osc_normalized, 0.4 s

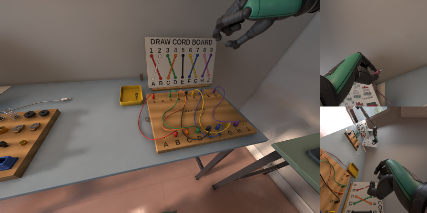R 505 -244 1101, 54 28 -79, -1 95 32, 13, tips 17 27 107, 17 67 107, 7 44 74, -10 40 66, -21 39 60. L 670 526 1043, 57 12 -81, -80 -16 -58, 1, tips 14 -35 125, 16 -56 126, 6 -45 62, -10 -43 56, -22 -42 51. Base. Camera 214 -18 1166, 71 -18 -68, -19 -98 6

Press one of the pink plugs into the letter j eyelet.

[0.000, 0.000, 0.000, 0.000, 0.000, 0.000, 0.72, 0.000, 0.000, 0.000, 0.000, 0.000, 0.000, 0.000, 0.000, 0.000, 0.000, 0.000, 0.000, 0.000, 0.000, 0.000, 0.012, -0.047, -0.002, -0.003, -0.013, -0.014, 0.99, 0.000, 0.000, 0.000, 0.000, 0.000, 0.000, 0.000, 0.000, 0.000, 0.000, 0.000, 0.000, 0.000, 0.000, 0.000, 0.000, 0.000, 0.000]
